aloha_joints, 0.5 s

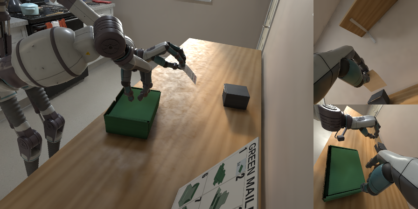R joints 64 31 -35 83 73 -83 -36, 783 -160 1030, 0 0 -100, 40 92 0, 36, tips 21 38 153, 29 123 155, 6 65 155. L joints 55 29 -58 97 -49 -68 85, 858 123 1062, 85 25 -46, -45 -10 -89, 0, tips 21 -49 153, 30 -65 154, 6 -67 153. Torso joints 537. Base. Camera 1087 -781 1416, -29 80 -52, 92 38 7
[0.954, 0.504, -1.017, 1.695, -0.854, -1.186, 1.484, 0.00, 0.021, -0.049, 0.153, 0.030, -0.065, 0.154, 0.006, -0.067, 0.153, 1.125, 0.540, -0.605, 1.449, 1.267, -1.448, -0.635, 0.30, 0.021, 0.038, 0.153, 0.029, 0.123, 0.155, 0.006, 0.065, 0.155, 0.537, 0.000, 0.000, 0.000]

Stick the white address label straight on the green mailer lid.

[0.906, 0.438, -1.066, 1.787, -0.943, -1.311, 1.424, 0.00, 0.021, -0.057, 0.150, 0.030, -0.059, 0.152, 0.006, -0.065, 0.152, 1.126, 0.540, -0.606, 1.450, 1.267, -1.448, -0.634, 0.26, 0.022, 0.043, 0.153, 0.029, 0.128, 0.154, 0.006, 0.065, 0.155, 0.537, 0.000, 0.000, 0.000]
